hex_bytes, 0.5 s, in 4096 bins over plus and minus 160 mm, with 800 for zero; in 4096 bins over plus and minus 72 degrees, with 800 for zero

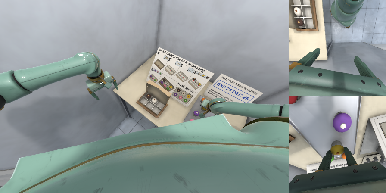R 452 664 276, 28 90 34, -78 0 63, 39. L -216 475 289, 3 100 -4, -80 0 -60, 110. Base. Camera 721, 0 87 48, 100 0 0

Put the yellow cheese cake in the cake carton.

9C9B66437800800800AA5800800800800800800000800800800
